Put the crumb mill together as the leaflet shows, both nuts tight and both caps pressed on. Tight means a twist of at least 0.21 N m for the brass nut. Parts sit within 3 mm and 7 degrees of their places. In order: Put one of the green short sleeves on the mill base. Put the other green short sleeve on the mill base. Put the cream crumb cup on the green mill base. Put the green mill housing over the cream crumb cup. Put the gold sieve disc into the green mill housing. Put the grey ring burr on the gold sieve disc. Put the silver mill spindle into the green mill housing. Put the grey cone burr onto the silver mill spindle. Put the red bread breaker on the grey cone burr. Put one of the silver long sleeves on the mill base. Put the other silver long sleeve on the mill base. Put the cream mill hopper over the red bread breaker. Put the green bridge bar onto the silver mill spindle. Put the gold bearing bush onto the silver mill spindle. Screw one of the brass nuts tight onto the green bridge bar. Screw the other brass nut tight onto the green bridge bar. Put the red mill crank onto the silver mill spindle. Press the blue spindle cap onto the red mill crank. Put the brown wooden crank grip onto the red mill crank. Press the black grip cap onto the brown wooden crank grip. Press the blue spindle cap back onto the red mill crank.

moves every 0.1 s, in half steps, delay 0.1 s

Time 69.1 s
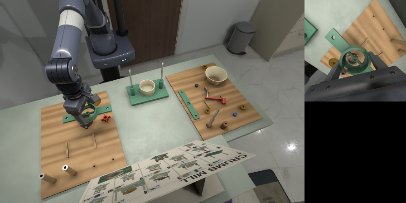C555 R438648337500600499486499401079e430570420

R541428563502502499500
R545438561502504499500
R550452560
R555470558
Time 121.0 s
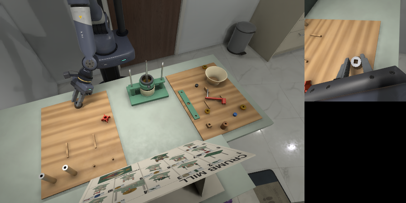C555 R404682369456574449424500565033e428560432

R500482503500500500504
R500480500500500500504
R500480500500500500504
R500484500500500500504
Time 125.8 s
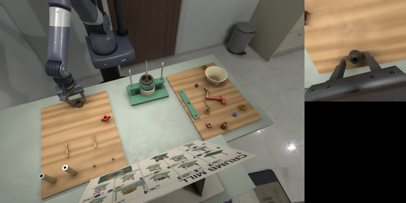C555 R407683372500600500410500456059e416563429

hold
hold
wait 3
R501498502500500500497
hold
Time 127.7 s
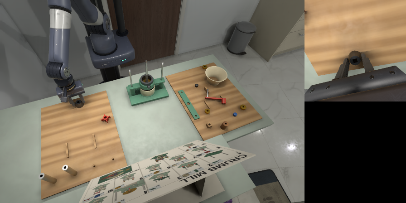C555 R407684372500600500410500456038e416563428

R500500500500500500497
R500500500
R500500500500500500497
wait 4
R500498500
R500492500
R498486501
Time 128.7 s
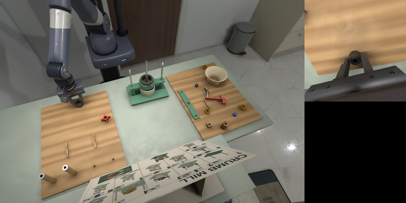C555 R407684372500600500410500456035e416563428

R498484501
R500484500
R500482500
R500484500
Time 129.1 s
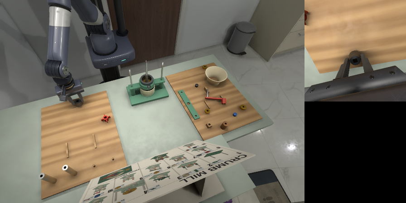C555 R407681372500600500410500456035e416562430

R498490501
hold
hold
R501498502
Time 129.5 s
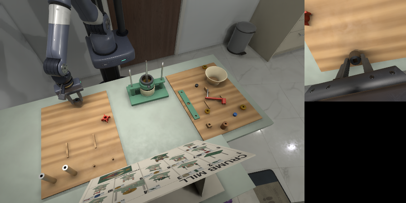C555 R407679372500600500410500456035e417561431

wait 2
R498494501
R498488501
R498472501
R501458502
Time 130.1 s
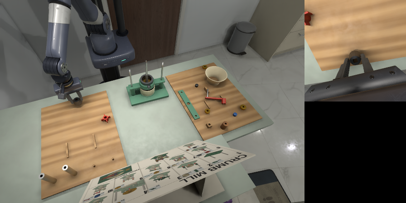C555 R407678372500600500410500456035e417561432

R500450503
R501444502500500500497
R510444505
R524446506500502500500
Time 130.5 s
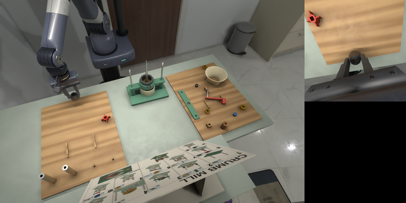C555 R408665373500600500410500456034e418556440

R536446505
R546448508500502500500
R552450508500504500497
R555448508
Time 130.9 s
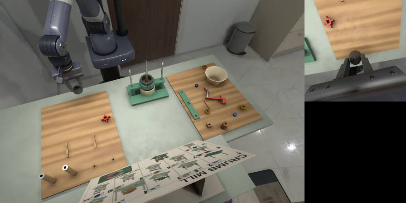C555 R416655374500600500409500458034e421553445

R553450510500502500500
R553450512500504500497
R552448511
R552446508500502497500
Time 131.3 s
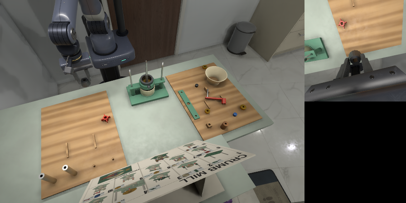C555 R429643376499600500408499460034e426550454

R553448507500502497500
R553452510500502500497
R552450511500502500500
R553448512
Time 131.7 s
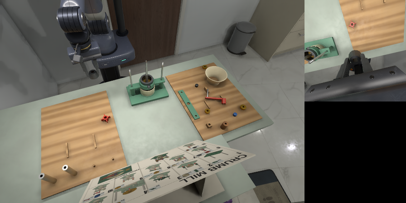C555 R440633378499600500408499462033e428549457

R555450511500502500500
R556458510500504500497
R556472513
R558484516502502499500
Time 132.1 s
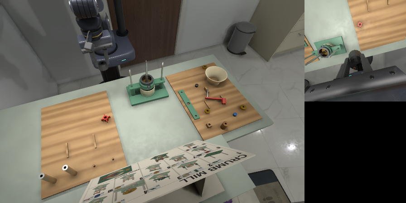C555 R452623380499600500407499464033e430548460

R558494518502502499500
R560498520499502498500
R561498521499504498500
R561496521
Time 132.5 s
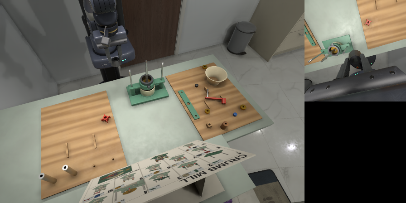C555 R466622384500600500406500465033e433549461

R561498521502502499500
R561500521502502499500
R560500520500504500500
R557500520500504500500
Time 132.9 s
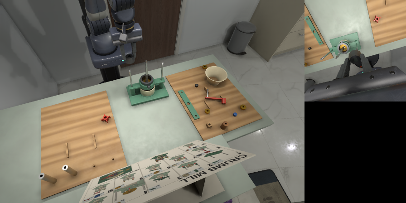C555 R480622389500600500405500467033e437549460

R557498520502504499500
R555496518502504499500
R546500516
R533508511500502500500
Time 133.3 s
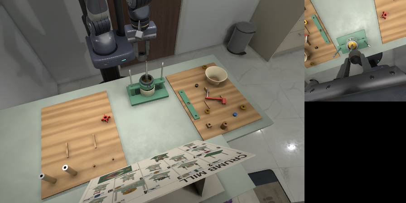C555 R493622393500600501405500470033e441550459

R517512507
R503512503
R497508500
hold
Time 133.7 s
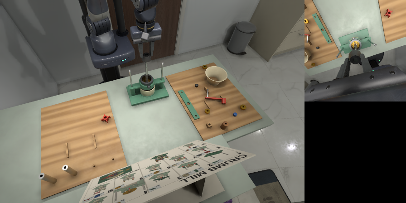C555 R496625394499600501404500471033e444551458

hold
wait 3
R496498501
hold
hold
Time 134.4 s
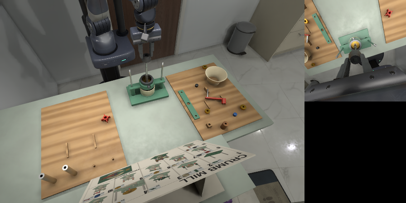C555 R496625394499600501404500471033e444551458

hold
R498500501
R497502500499500498500
R497512500
R497522500
R497532500
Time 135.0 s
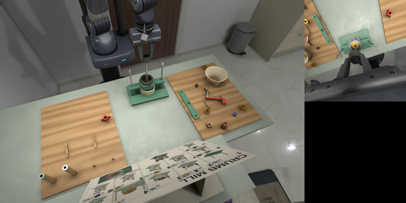C555 R496627394500600500404500471033e444551458

R497540500500500500497
R497546500
R498546501
R498544501
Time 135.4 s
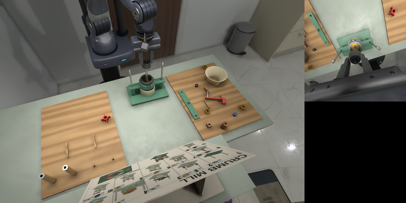C555 R496636393500600500404500471033e445552456

R498544501500500500497
R498538501
R498530501500500500497
R498524501
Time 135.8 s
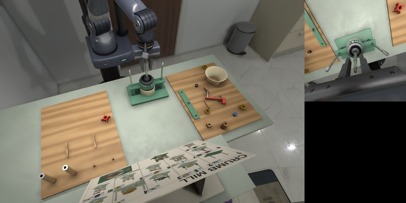C555 R496646393500600500404500471024e447553453

R497522503504500502497
R498516501514500504500
R499508498521500506497
R497506500528500508500
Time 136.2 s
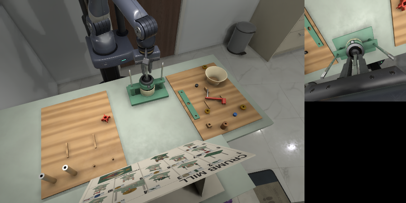C555 R496650394498600505404500471021e449555450

R498502501531500508497
R498500501529500509500
R497502500528500508497
R498508501521500506500
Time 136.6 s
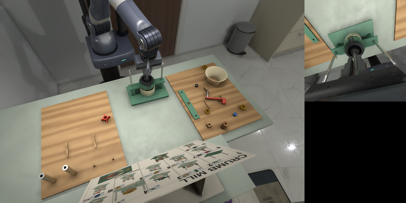C555 R496651393492596526404500471015e454561441

R498514501511500504497
R497518503504500502500
R497528503
R497538503
